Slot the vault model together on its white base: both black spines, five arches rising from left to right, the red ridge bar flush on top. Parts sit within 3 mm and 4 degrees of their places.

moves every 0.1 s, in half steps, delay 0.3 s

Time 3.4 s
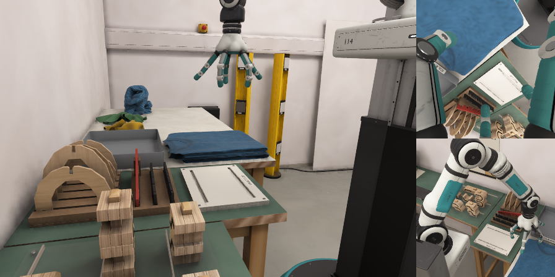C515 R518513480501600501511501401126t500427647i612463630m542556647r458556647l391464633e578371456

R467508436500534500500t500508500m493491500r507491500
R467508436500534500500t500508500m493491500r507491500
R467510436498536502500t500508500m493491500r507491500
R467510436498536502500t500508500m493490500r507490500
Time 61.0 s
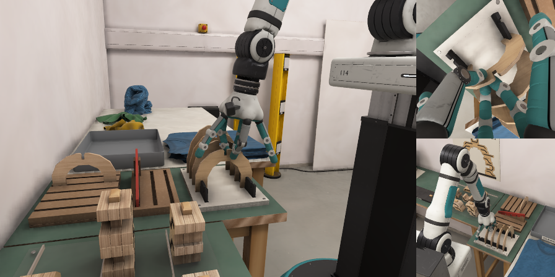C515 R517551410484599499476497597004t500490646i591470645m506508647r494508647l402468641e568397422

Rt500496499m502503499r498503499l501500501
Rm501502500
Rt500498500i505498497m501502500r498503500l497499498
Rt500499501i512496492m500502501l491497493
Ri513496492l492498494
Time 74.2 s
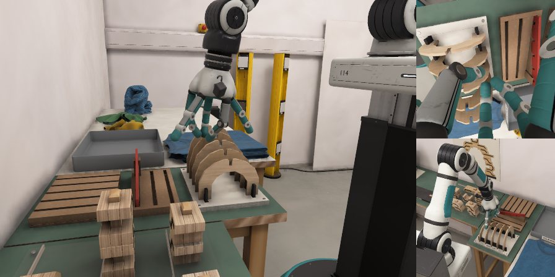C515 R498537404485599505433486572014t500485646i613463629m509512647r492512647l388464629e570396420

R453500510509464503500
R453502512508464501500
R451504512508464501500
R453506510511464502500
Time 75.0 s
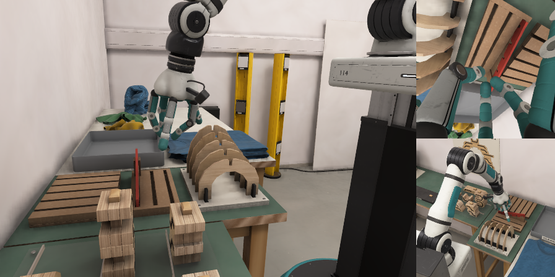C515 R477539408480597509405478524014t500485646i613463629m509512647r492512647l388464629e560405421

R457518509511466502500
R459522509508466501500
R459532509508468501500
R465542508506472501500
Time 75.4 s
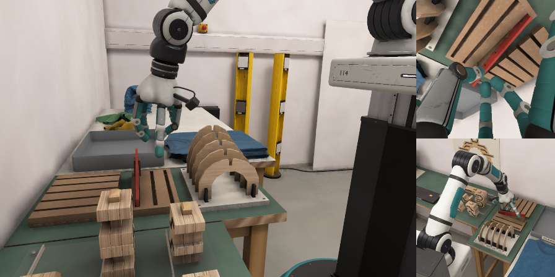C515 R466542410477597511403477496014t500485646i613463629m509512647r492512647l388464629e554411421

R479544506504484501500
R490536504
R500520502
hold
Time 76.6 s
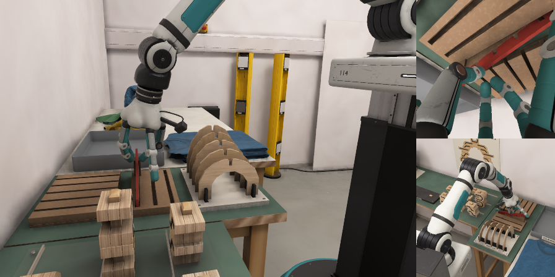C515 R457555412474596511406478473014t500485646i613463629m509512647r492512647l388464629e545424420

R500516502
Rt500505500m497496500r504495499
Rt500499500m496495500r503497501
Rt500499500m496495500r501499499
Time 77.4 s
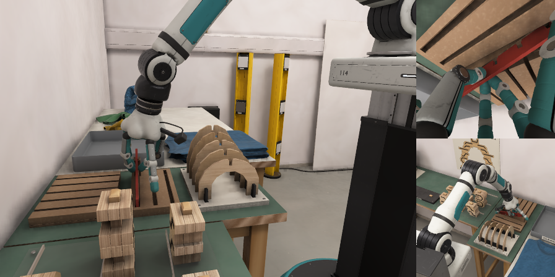C515 R456561411474596511406478473006t500487647i613463629m507508649r493508649l388464629e543429420

R519442507i494502505m481476474l506502505
R538432510t500531475i494502505m481475475r519473474l506502505
R559428517501500496500i494502505l506502505
R576432520501500494500i494502504l506502504
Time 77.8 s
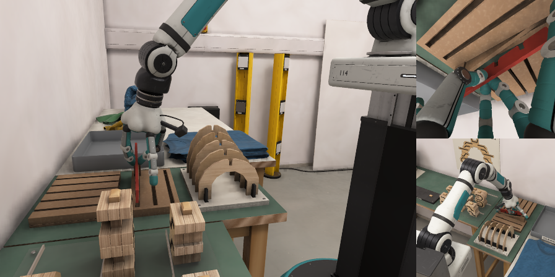C515 R457555412474596511406478473001t500492646i608465634m506507647r495507647l392465633e545426420

R585440523501502494500t500530475i494502504l506502504
R591446524501502492500i494502504l507502504
R593450525503502491500i493502504l507502504
R596456527503502491500
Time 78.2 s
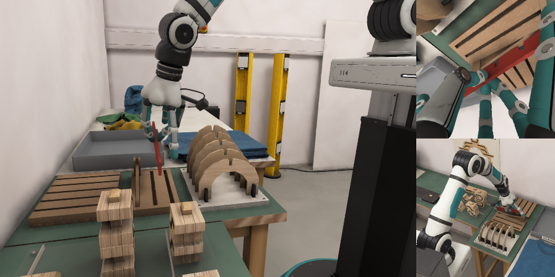C515 R471541415476596511406480472001t500492646i601467639m506507647r495507647l399467639e555410423

R597464525503502491500r520473473l507502503
R593472525501502492500i497501502m481476476l505502503
R581490521501502494500i497501502
R561506516
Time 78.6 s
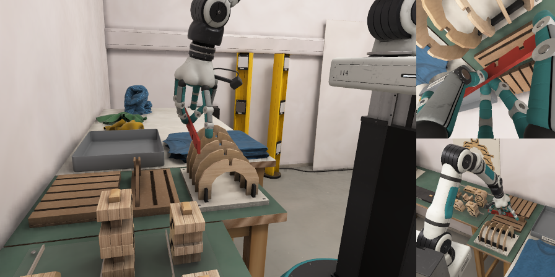C515 R492531420481597513405485473001t500492646i594470643m506507647r495507647l406469643e569396426

R536522510i499500500
R515528506
R507520503
R502506502500500498500i499500500r520472472
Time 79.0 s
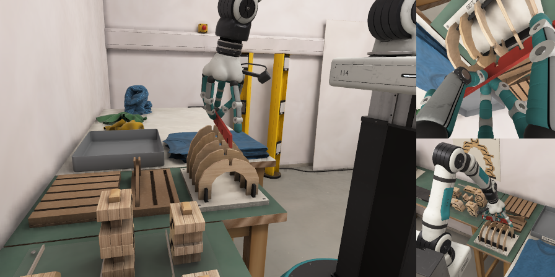C515 R507530424484598514404488474001t500492646i591470645m506507647r495507647l410471645e579389428

R502498502
hold
R502500502500500502500
R502508502503502506500
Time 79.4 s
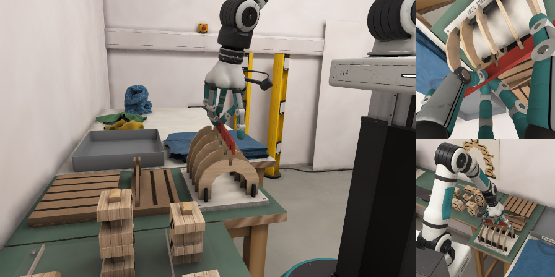C515 R508533424485598514404489474001t500492646i591470644m506507647r495507647l410471645e577390428

R504516501503502508500
R504520499503500506500m482477477
R502522500
R500520502
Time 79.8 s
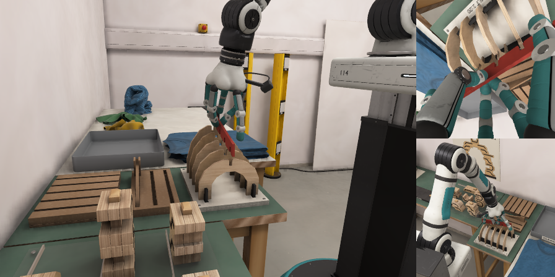C515 R508535425483597515404487475001t500492646i590471645m506507647r495507647l410471645e577390427

R500518502
R502516502
R502514502
R500512502
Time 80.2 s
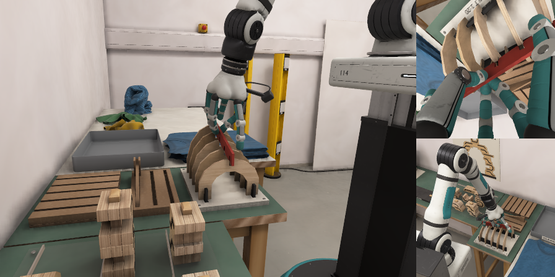C515 R508539424481597516404486475001t500492646i590471645m506507647r495507647l410471645e574393426

R500514502
R502512502t501530476r520471471
R502508502
hold
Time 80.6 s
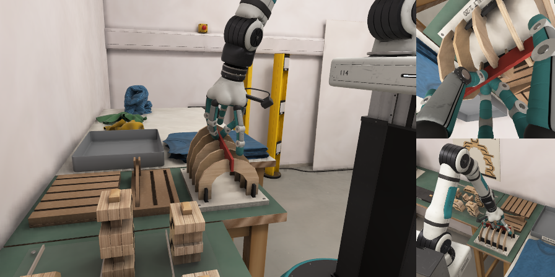C515 R508543424481597516404486475001t500492646i590471645m506507647r495507647l410471645e571394425

hold
Rt501529477m482478479r520472472
Rt501515491m491489492r510485489
Rt500499500m500499500r500499500
Rm500501500r500501500
Rm500500499r500500499
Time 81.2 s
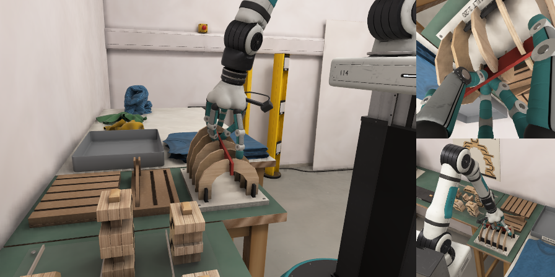C515 R508545424481597516404486475001t500492646i590471645m506507647r495507647l410471645e570396425

Rt500500499m500500499r500500499
Rt500499499m500501499r500500499
Rt500496499m502503499r498503499
hold
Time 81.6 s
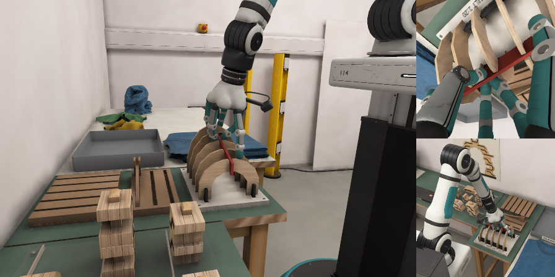C515 R508545424481597516404486475006t500489646i590471645m508509648r494509648l410471645e570396425

Ri503499499l497499499
Rt500500501i504499498m502502500r498502500l496499498
Rt500502501m502502501r498502501
Rt500502500
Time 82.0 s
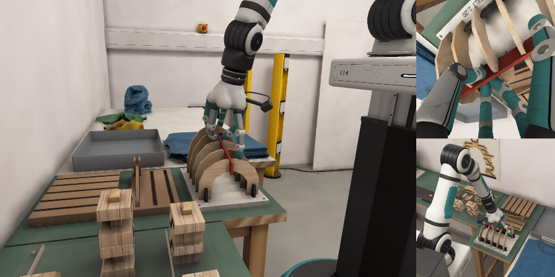C515 R508545424481597516404486475009t500487645i590471645m508510647r493510647l410471645e569396425

Rm502502501r498502501
hold
Rr497501501
R500490502
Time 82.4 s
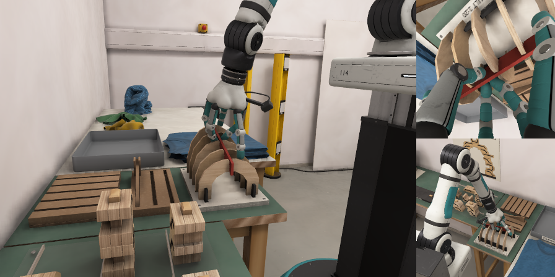C515 R508545424481597516404486475012t500487646i593470643m509512647r492512647l407470643e570396425

R500472502m502501501
R499452496i502499499r499501500l498499499
R498434486t500499501i509497495m499499500l491497494
R489428467t500495501i514496491m501502499r499503499l488496492
R481428446t500491501i513496491m502504499r497505500l486495489
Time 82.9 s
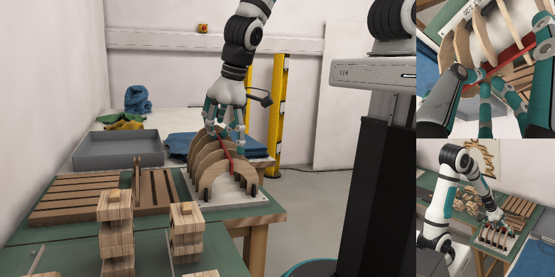C515 R508541424481597516404486475015t500487646i593470643m511513648r490513647l407470643e572394426

R480436438t500488500i510497492m505508499r495507499l489496491
R481442444t500488500i507498494m506509500r494509500l492497493
R486450462t500488500m507510500r493510500
R492456479i503499497l497499498
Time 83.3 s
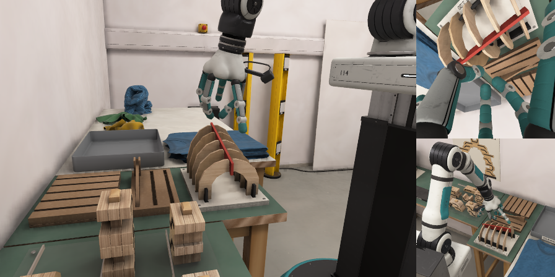C515 R505525415481597516404485475022t500481647i606465635m512515647r489516647l394466635e581389425

R499472492t500495500
R500488500
hold
hold
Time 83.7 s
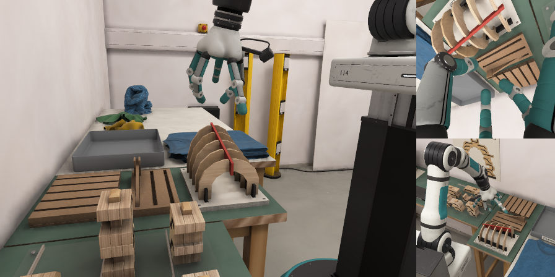C515 R502515407481597516404486475047t500468647i612464630m518525646r482525647l387463629e585387423

hold
hold
hold
R500498502
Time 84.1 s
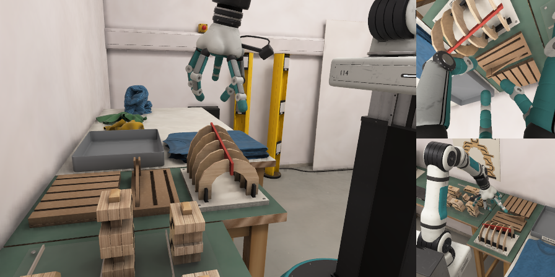C515 R502515407481597516404486475049t500467646i613464629m519526647r481527647l387463629e586386423

hold
hold
hold
hold
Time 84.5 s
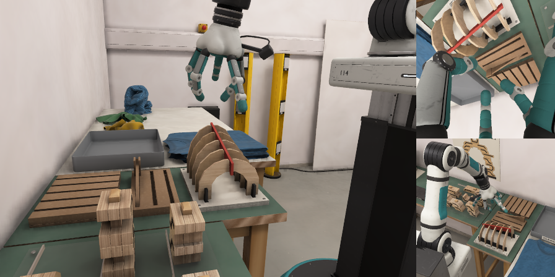C515 R502515407481597516404486475050t500467646i613464629m519526647r481527647l387463629e586386423

done
